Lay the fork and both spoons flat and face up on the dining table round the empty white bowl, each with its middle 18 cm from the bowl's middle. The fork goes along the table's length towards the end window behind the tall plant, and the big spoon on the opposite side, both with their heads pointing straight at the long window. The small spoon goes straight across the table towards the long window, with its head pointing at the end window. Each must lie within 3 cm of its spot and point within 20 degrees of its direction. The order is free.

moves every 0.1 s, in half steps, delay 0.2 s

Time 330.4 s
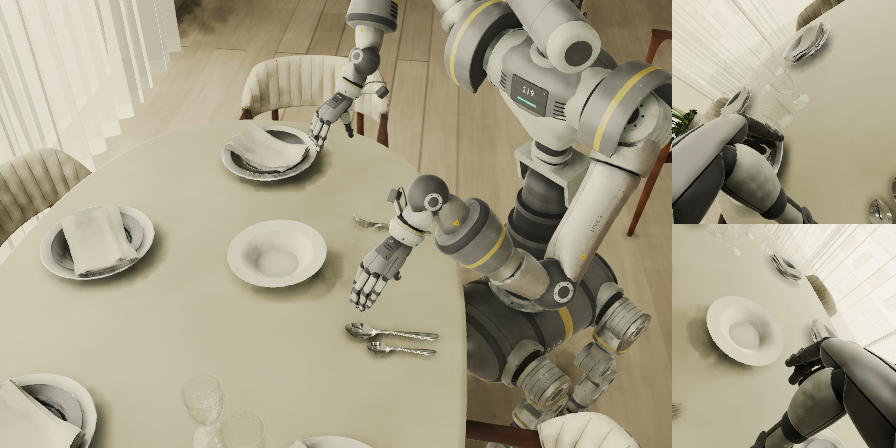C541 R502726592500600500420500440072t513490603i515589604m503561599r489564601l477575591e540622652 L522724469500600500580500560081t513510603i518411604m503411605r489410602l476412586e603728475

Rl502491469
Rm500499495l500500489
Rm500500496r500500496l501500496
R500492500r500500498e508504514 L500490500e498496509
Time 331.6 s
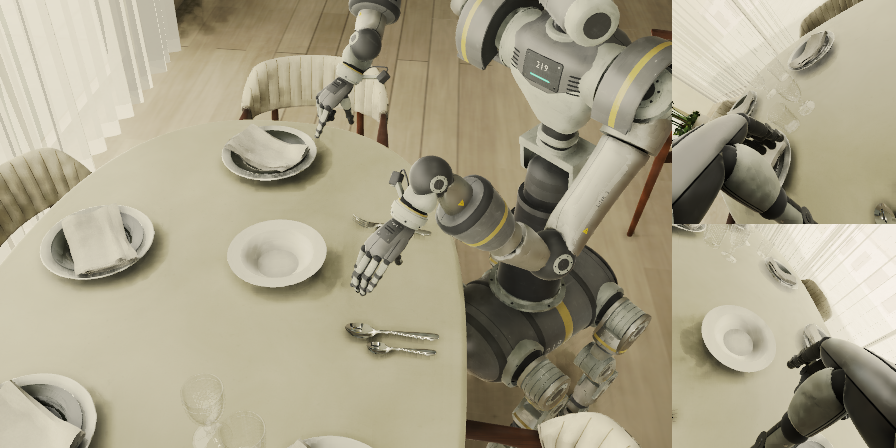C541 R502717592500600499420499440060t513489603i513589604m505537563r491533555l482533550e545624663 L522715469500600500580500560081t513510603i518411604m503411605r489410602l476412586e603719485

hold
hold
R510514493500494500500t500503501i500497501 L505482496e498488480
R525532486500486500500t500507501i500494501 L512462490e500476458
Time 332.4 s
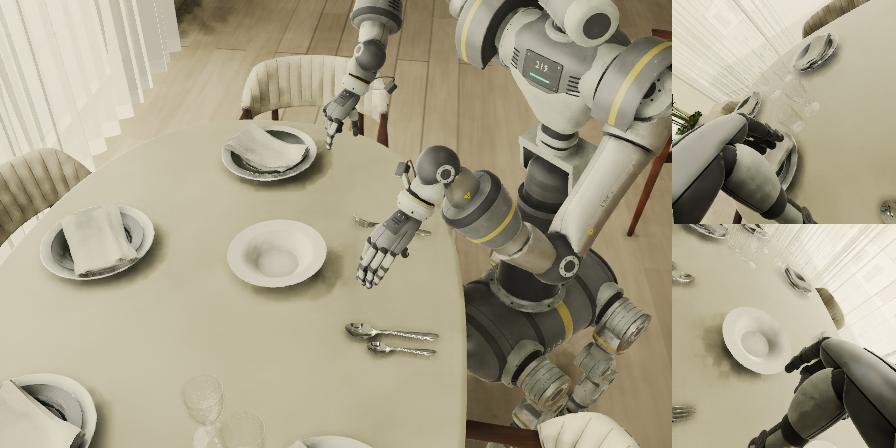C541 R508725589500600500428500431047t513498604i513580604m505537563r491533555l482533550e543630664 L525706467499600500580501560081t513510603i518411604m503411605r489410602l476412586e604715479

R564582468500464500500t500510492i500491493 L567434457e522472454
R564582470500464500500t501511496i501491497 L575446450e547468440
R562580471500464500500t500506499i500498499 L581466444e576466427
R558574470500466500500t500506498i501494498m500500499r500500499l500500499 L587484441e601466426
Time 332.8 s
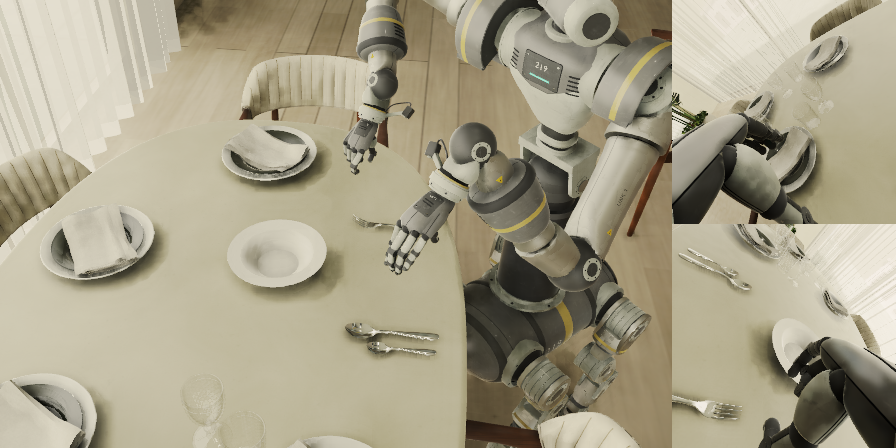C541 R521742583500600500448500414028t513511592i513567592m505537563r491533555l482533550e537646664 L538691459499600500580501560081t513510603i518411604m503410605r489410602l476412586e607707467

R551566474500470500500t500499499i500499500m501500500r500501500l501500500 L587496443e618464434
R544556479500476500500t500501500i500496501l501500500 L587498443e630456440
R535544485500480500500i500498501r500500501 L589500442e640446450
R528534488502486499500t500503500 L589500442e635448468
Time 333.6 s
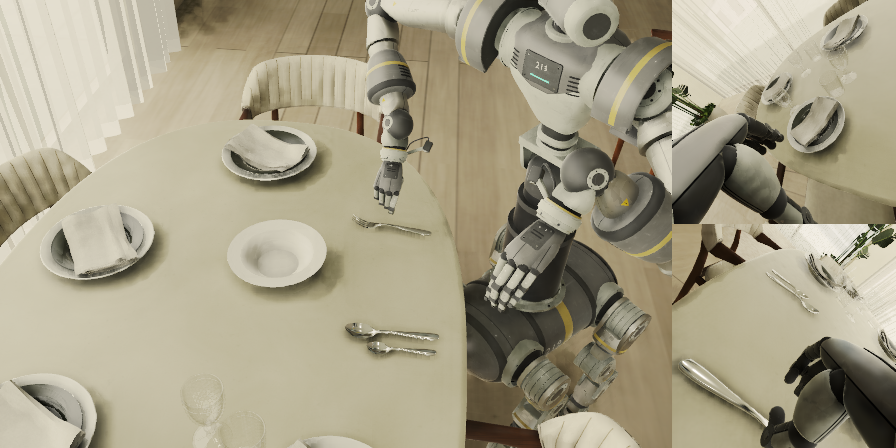C541 R537763575500600500478500402014t514520590i514557590m506537562r492534555l483533550e533672660 L574688435500600500580500560081t513510603i518411604m503410605r489410602l476412586e655690445

L547500467
Rt500498501 L535500477
L519500488
L507500496
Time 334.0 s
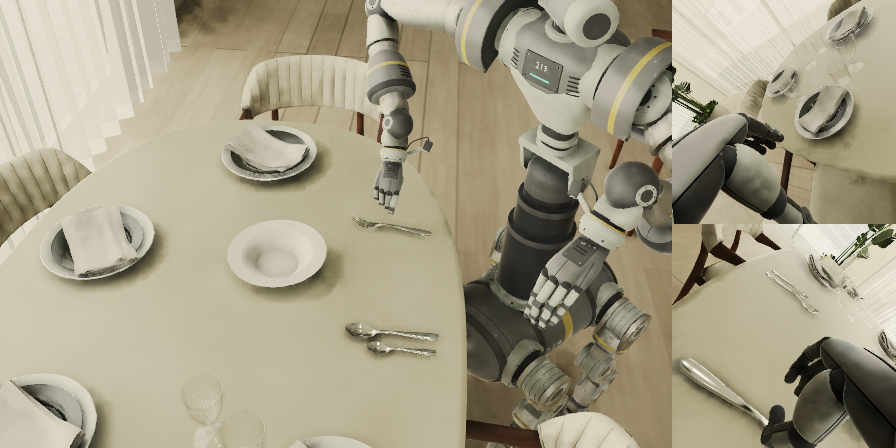C541 R537763575500600500478500402016t514520590i514559591m505536562r492534555l482533550e533672660 L586688427499600500580500560081t513510603i518411604m503410605r489410602l476412586e671686446

hold
hold
R499518502
R497536503
R499550502500498500500
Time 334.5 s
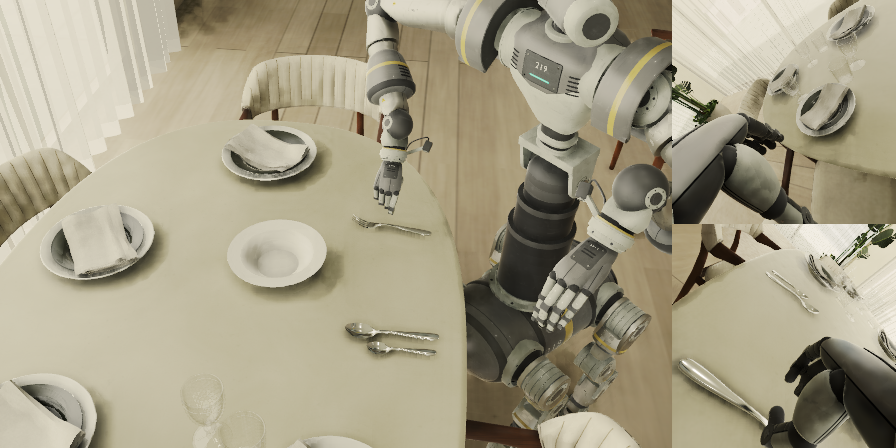C541 R537763575500600500478500402016t514519591i514560591m505537562r492534556l482533550e533672660 L588688426500600500580500560081t513510603i518411604m503410605r489410602l476412586e674685447

R498554501
R500548500
R500536500
R500520500
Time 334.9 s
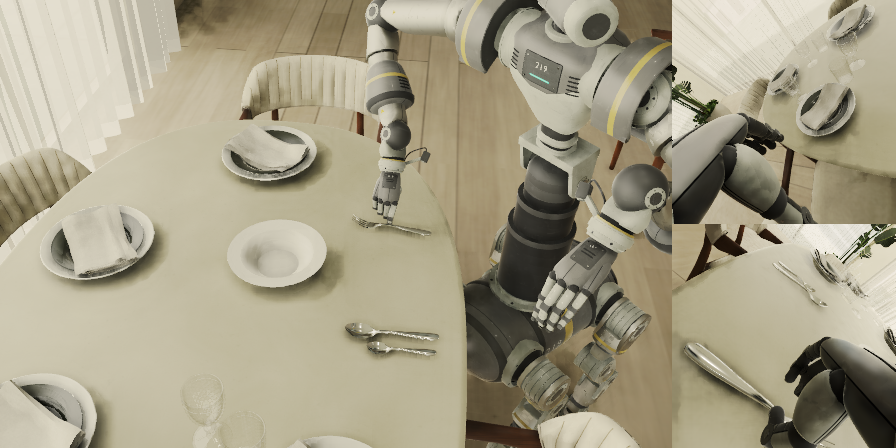C541 R537773575500600500479500402016t514519591i514560591m505537562r492534556l482533550e533679658 L588688426500600500580500560081t513510603i518411604m503410605r489410602l476412586e674685447

hold
R500500500
hold
hold
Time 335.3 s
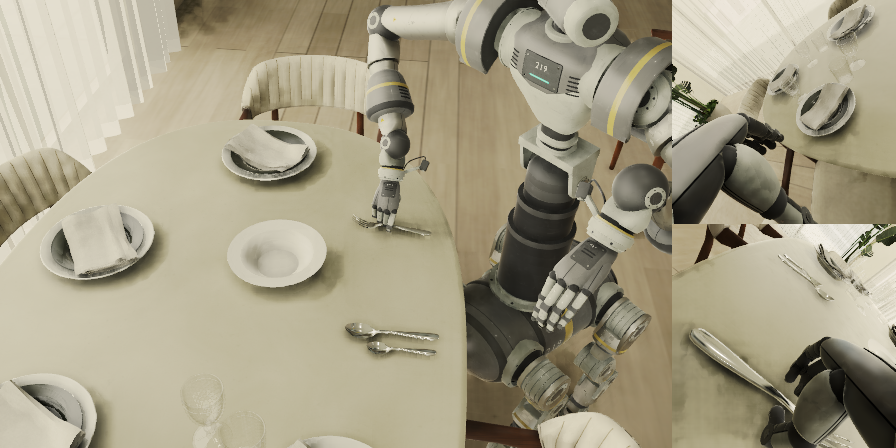C541 R537777575500600500479500402016t514519591i514560591m505537562r492534556l482533550e534683657 L588688426500600500580500560081t513510603i518411604m503410605r489410602l476412586e674685447

R500504500
R500510500
R500512500
R500512500
R500512500
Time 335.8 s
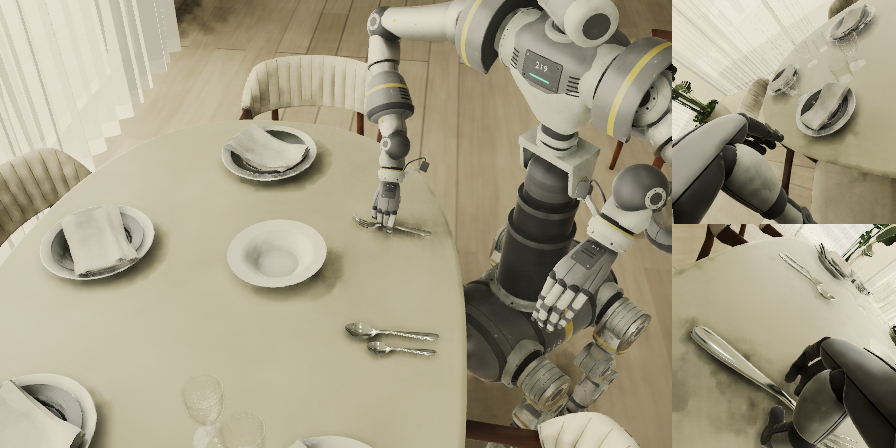C541 R537779575500600500479500402016t514519591i514560591m505537562r492534556l482533550e534683657 L588688426500600500580500560081t513510603i518411604m503410605r489410602l476412586e674685447

R500512500
R500510500
R500500500
hold
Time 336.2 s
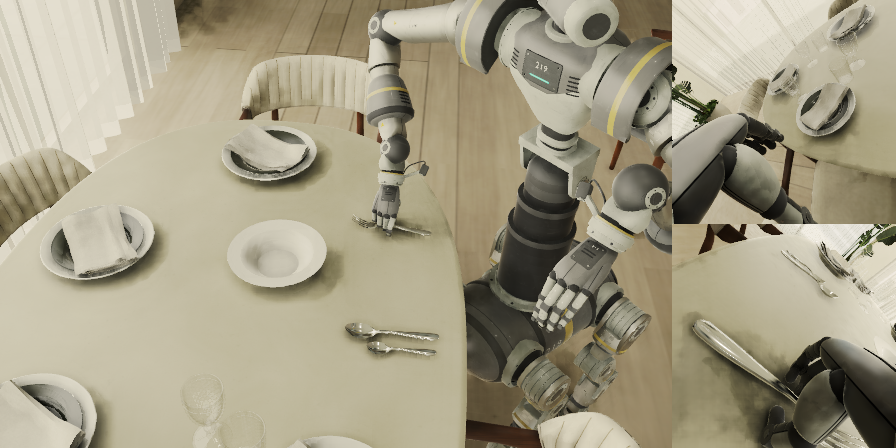C541 R537781575500600500479500402016t514519590i514560591m505537562r492534556l482533550e535685656 L588688426500600500580500560081t513510603i518411604m503410605r489410602l476412586e674685447

Ri500500501
hold
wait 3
R498496501t501504500i501496500
R498494499t501505500i501495500
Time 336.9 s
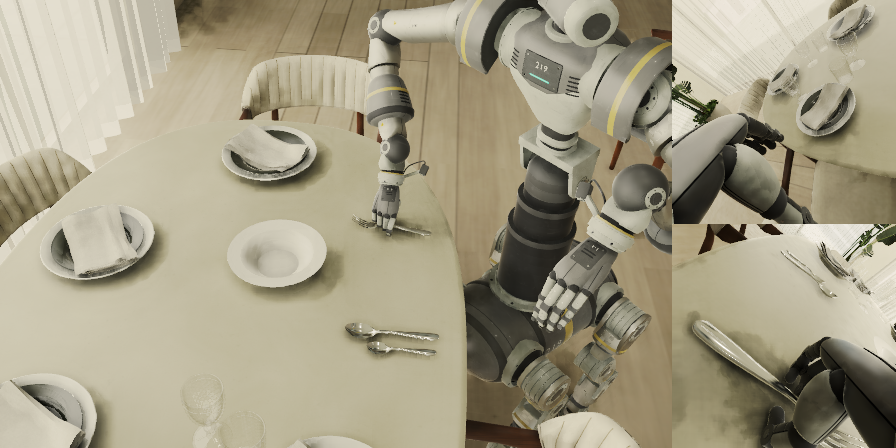C541 R537781575500600500479500402016t514519591i514559591m505537562r492534556l482533550e535685656 L588688426500600500580500560081t513510603i518411604m503410605r489410602l476412586e674685447

R498494499i501495500
Ri500495500
Rt500502500i500495500
Ri500495500
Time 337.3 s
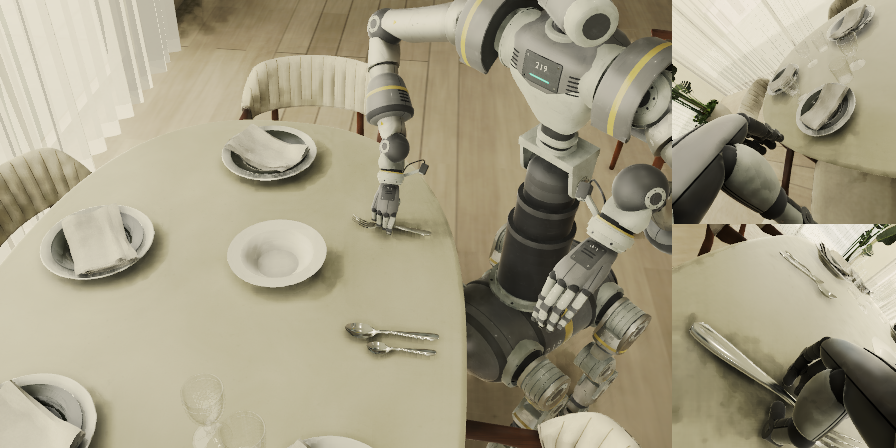C541 R536780575500600500479500402009t515524591i515555592m505537562r492534556l482533550e534685657 L588688426500600500580500560081t513510603i518411604m503410605r489410602l476412586e674685447

Rt500503500i501495500
Rt500503500i501495500
Rt500503500i501495500
Rt500503500i500495500
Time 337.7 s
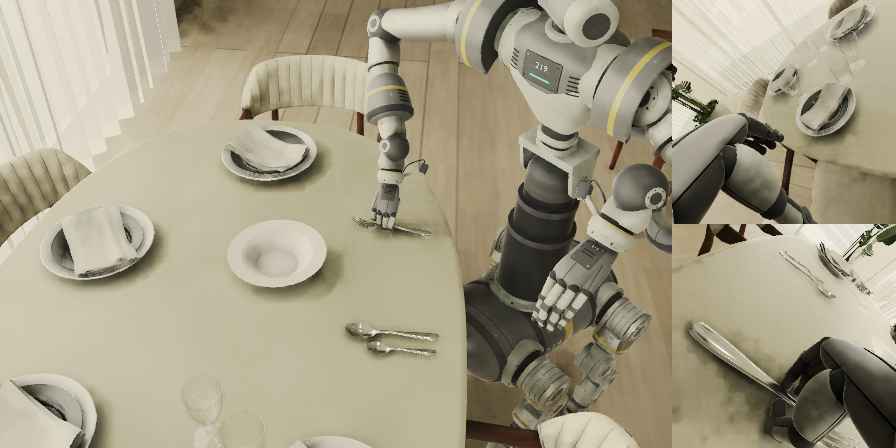C541 R536780575500600500479500402004t515526591i516549592m505536562r492534556l482533550e534684657 L588688426500600500580500560081t513510603i518411604m503410605r489410602l476412586e674685447

Rt500501500i499500500
Rt500502498i500498498r500500499l500500499
Rt500503497i501496496m500500497r500500497l500500498
Ri501495497
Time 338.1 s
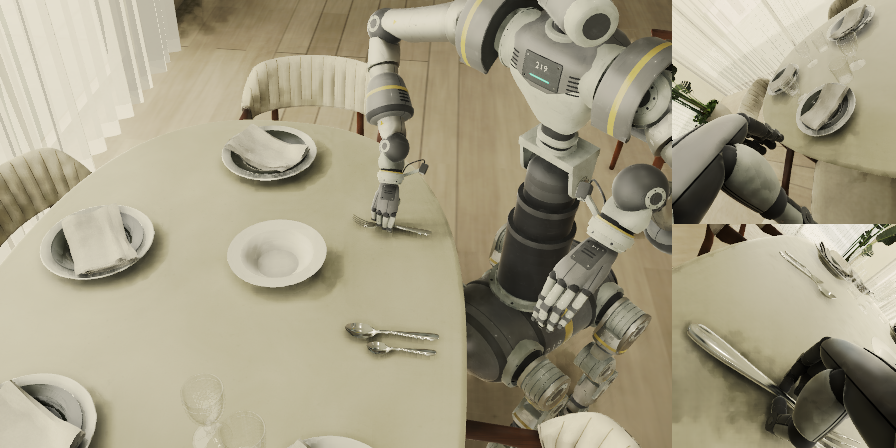C541 R536780575500600500479500402001t515528591i515546593m505536562r492534556l482533550e534684657 L588688426500600500580500560081t513510603i518411604m503410605r489410602l476412586e674685447

Rt500504499i501495498l501500498
Rm500500497r500500498l501500498
Rr500500498
Rm500500497r500500498l500500498
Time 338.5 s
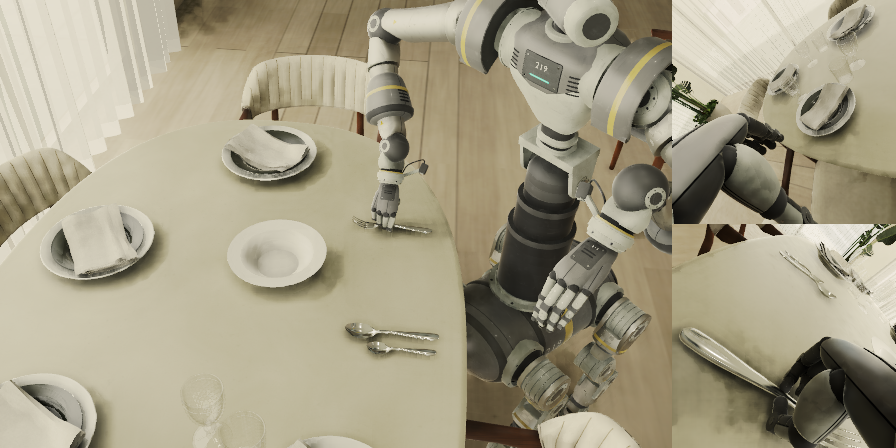C541 R536780575500600500479500402000t514528590i516545591m505536559r492534553l482533548e534684657 L588688426500600500580500560081t513510603i518411604m503410605r489410602l476412586e674685447

Rm500500497r500500498l500500498
hold
R500498500
R500492500
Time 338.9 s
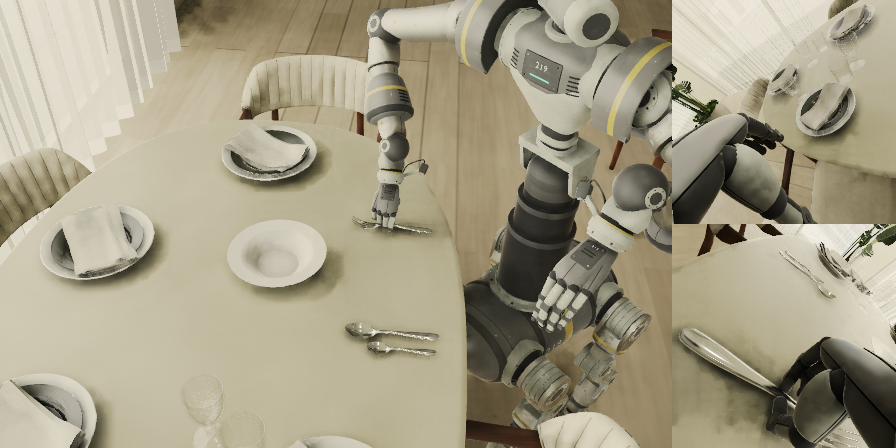C541 R536780575500600500479500402000t514528590i516545591m505537555r492533550l482533545e534684657 L588688426500600500580500560081t513510603i518411604m503410605r489410602l476412586e674685447

R500482500t501504498m500501499r500501499l500501499
R500462500
R499444498
R493426492
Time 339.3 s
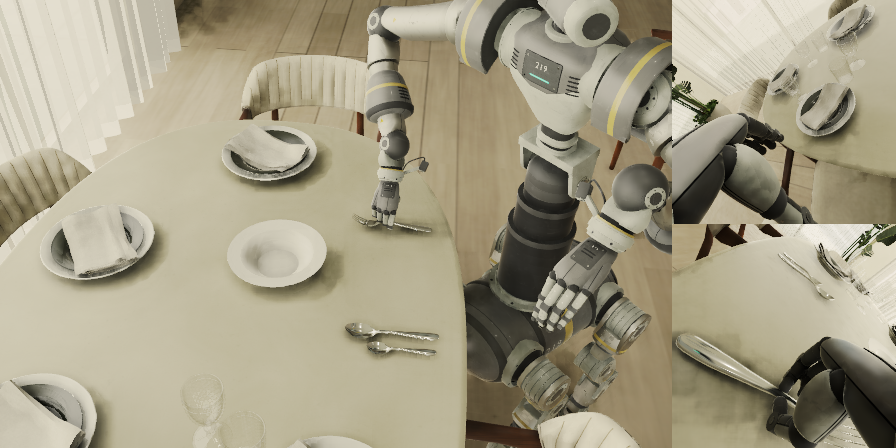C541 R536777575500600500479500402000t514528590i516545592m505537554r492534549l482533545e534683657 L588688426500600500580500560081t513510603i518411604m503410605r489410602l476412586e674685447

R484418482r500501499l500501499
R463430461500498500500
R442450440
R430470427
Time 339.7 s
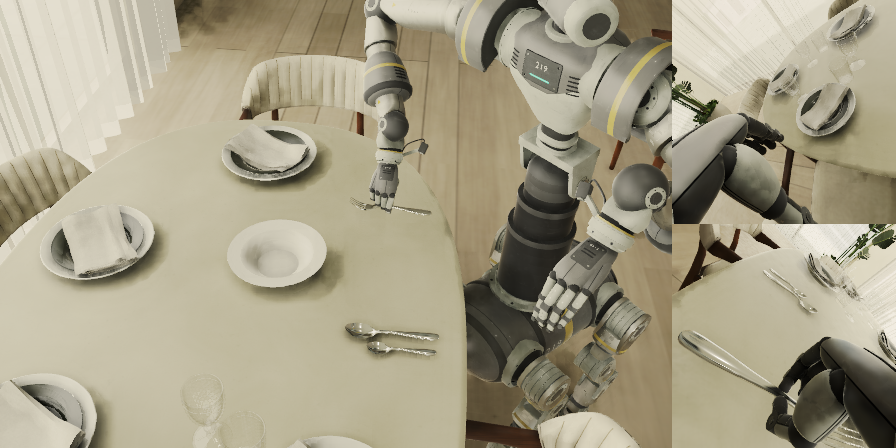C541 R534761572500600500479500402000t514528590i516545592m505538554r492535548l482534544e532673659 L588688426500600500580500560081t513510603i518411604m503410605r489410602l476412586e674685447

R430478425500498500500
R436460432
R442436440
R449424446500498500500
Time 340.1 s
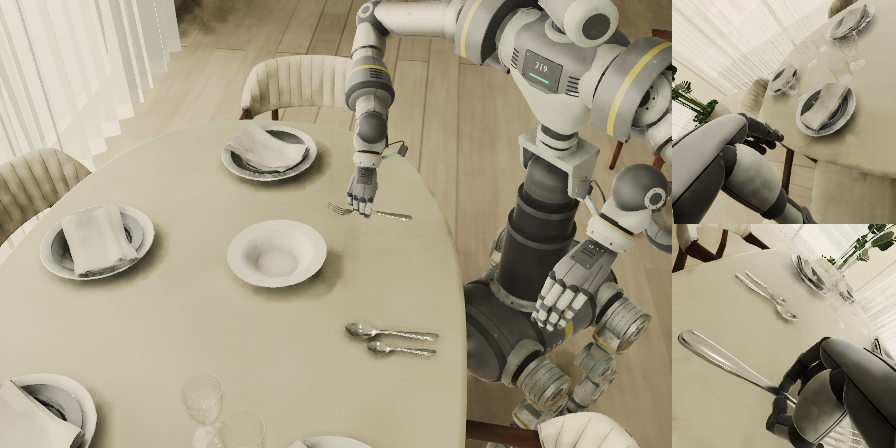C541 R520755557500600500481500402000t514528590i516545592m505538554r492535548l482535543e527678652 L588688426500600500580500560081t513510603i518411604m503410605r489410602l476412586e674685447

R451420448
R454420451
R457424454
R463432461500498500500e475490466
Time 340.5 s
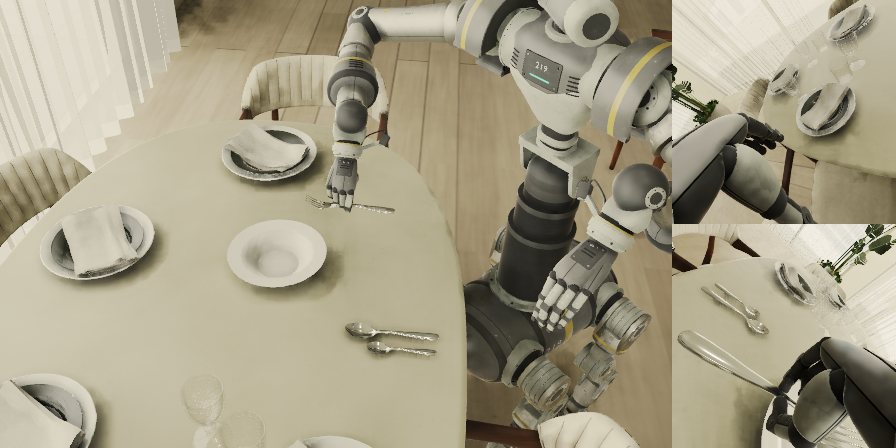C541 R508738545500600500482500402000t514528590i516545592m505538554r492535548l482535543e522678645 L588688426500600500580500560081t513510603i518411604m503410605r489410602l476412586e674685447

R469442467
R476454474
R482466480
R488480489
